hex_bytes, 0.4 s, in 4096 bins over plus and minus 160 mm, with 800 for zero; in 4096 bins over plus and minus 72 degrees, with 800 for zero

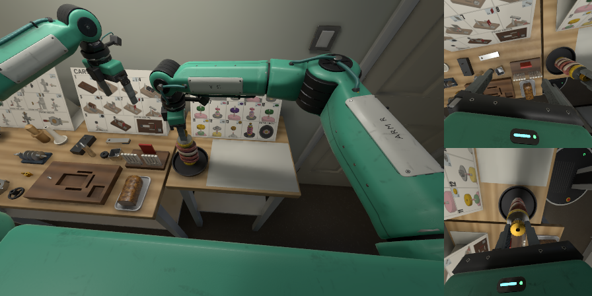R -140 430 404, 0 100 0, 16 0 -99, 31. L -357 339 499, 0 100 0, 91 0 -40, 110. Base. Head 5 52. Camera 622, 0 79 62, 100 0 0

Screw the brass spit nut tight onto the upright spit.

8098038027FC8048099E8800800800800800800000800800800800800
